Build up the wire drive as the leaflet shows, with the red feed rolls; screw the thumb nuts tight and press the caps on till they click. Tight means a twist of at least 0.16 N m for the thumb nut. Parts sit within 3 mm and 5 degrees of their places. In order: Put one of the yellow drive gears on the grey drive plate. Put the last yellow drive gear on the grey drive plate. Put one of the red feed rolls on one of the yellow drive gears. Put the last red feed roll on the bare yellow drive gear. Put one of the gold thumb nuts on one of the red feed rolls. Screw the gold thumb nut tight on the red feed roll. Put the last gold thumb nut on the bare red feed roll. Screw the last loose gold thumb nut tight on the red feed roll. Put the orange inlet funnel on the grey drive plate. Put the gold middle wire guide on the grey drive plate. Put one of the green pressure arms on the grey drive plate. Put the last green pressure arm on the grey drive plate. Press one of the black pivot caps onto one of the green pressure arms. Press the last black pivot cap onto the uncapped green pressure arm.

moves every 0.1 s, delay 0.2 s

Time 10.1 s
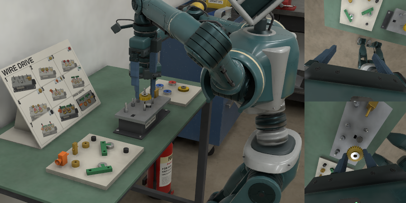C525 R498676635501600501597499526047e543615695 L498625556501600500541500591110e533579490

R500501500
hold
hold
hold
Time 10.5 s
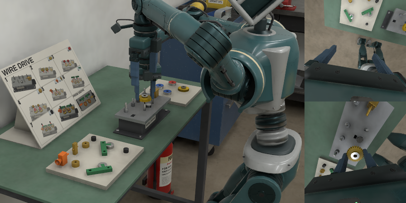C525 R498677634501600501597499526047e543616695 L498625556501600500541499591110e533579490

R500501499
R500503499
R500507500
R500509500
R500510500
R500509500
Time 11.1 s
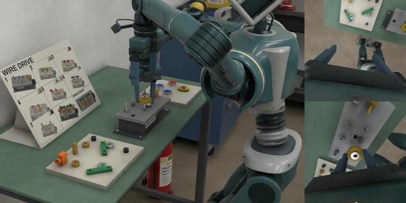C525 R498679634501600501597499526047e542616695 L498625556501600500541499591110e533579490

R500506500
hold
R500500500500501501500
hold
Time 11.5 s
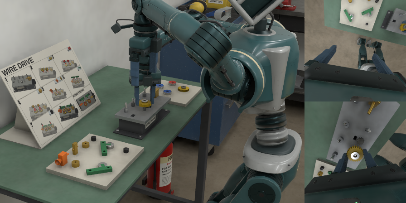C525 R498683634501600501597499526047e542618695 L498625556501600500541499591110e533579490

R500500501500500500500
hold
R501500500
hold
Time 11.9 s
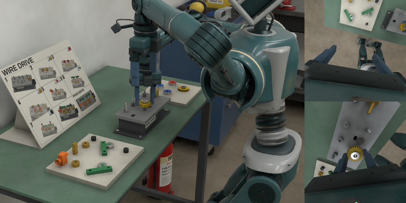C525 R498683634500600501597500525047e542618695 L498625556501600500541499591110e533579490

R500500500
R500503500
R500506500
R500509500
R500511500
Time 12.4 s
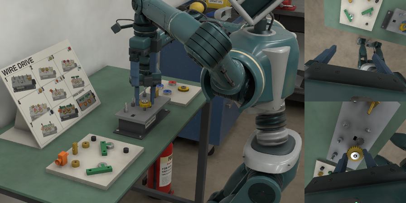C525 R498683634500600501597500525047e542619695 L498625556501600500541499591110e533579490

R500510500
R500508500
R500505500
R500502500500500500514
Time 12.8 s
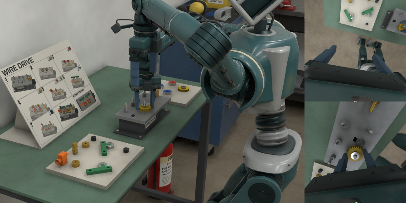C525 R498687634500600500597499525047e542621695 L498625556501600500541499591110e533579490

R500501500500500500510
hold
hold
hold
